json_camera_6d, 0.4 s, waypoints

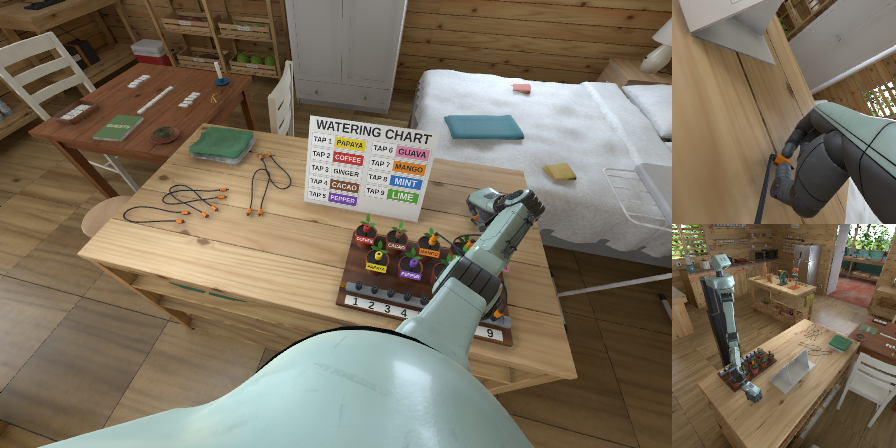R 502 -23 956, 29 49 82, -27 -79 56, 1, tips 22 41 128, 25 69 130, 8 53 84, -14 50 74. Base. Camera 1575, 0 -61 -79
{"arm": {"position": [0.502, -0.023, 0.956], "rotation": [-0.920, 0.380, 0.099, -0.265, -0.786, 0.558], "gripper": 0.001, "thumb": [0.022, 0.041, 0.128], "index": [0.025, 0.069, 0.130], "middle": [0.008, 0.053, 0.084], "ring": [-0.014, 0.050, 0.074]}, "base": [0.000, 0.000, 0.000]}

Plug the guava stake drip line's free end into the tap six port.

{"arm": {"position": [0.502, -0.029, 0.947], "rotation": [-0.919, 0.382, 0.097, -0.267, -0.784, 0.560], "gripper": 0.000, "thumb": [0.023, 0.047, 0.126], "index": [0.026, 0.062, 0.127], "middle": [0.008, 0.053, 0.079], "ring": [-0.014, 0.051, 0.070]}, "base": [0.000, 0.000, 0.000]}
